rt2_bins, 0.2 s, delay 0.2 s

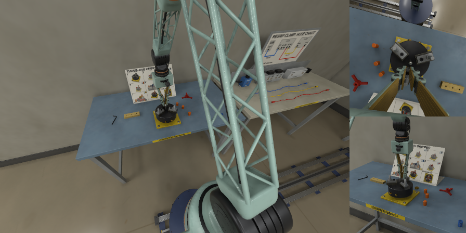R 741 88 145, 0 -1 -100, -13 99 -1, 12. Camera 56 190 745, 65 -17 -74, -26 -97 0

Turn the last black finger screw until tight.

0 129 130 128 128 127 66 255
